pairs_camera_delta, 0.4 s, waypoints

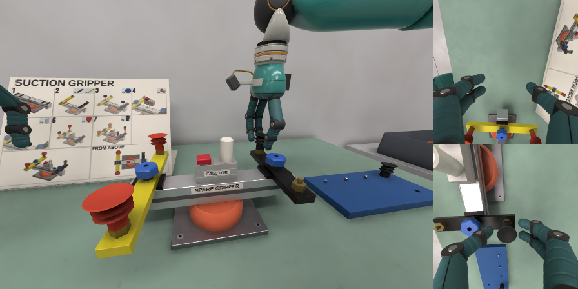R 102 -14 328, 0 94 34, -16 -33 93, 42, tips 0 -30 145, 12 29 147, -12 29 146. L -311 6 193, 0 94 34, -16 -34 93, 69, tips 0 44 145, 12 -43 147, -12 -43 147. Base. Head -24 20. Camera 228, 0 -94 -34

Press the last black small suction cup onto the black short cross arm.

R: position x=+15 y=-41 z=-14 thumb thumb_x=+0 thumb_y=+0 thumb_z=+0 index index_x=+0 index_y=+0 index_z=+0 middle middle_x=+0 middle_y=+0 middle_z=+0 | L: position x=+0 y=+0 z=+0 grip=+1 thumb thumb_x=+0 thumb_y=+0 thumb_z=+0 index index_x=+0 index_y=+0 index_z=+0 middle middle_x=+0 middle_y=+0 middle_z=+0 | base forward=+0 left=+0 turn_left=+0.0
